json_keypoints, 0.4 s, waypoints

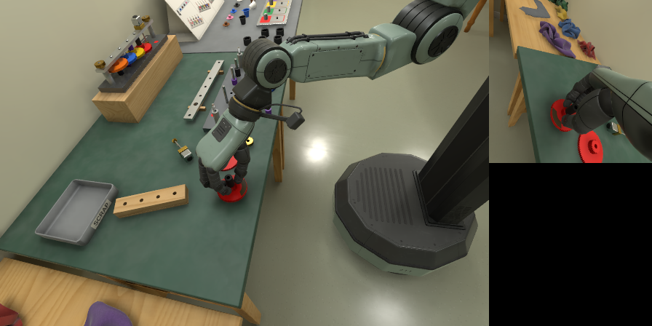R 609 384 854, 3 4 -100, 72 69 5, 15, tips 19 39 149, 30 72 150, 8 72 150, -14 51 68. Base. Camera 450 665 1310, 24 -58 -78, -97 -20 -15
{"arm": {"points": [604.9, 380.1, 974.3, 596.2, 372.5, 853.7, 621.2, 396.4, 855.3], "thumb": [18.6, 38.6, 148.6], "index": [30.2, 72.4, 149.6], "middle": [7.5, 72.3, 149.5], "ring": [-13.7, 51.5, 67.6]}, "base": [0.0, 0.0, 0.000]}

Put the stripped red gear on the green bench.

{"arm": {"points": [605.1, 380.2, 970.3, 601.6, 377.8, 849.9, 616.1, 391.6, 850.9], "thumb": [20.2, 46.6, 146.6], "index": [29.4, 68.0, 148.8], "middle": [7.5, 69.8, 148.6], "ring": [-13.6, 50.7, 68.1]}}
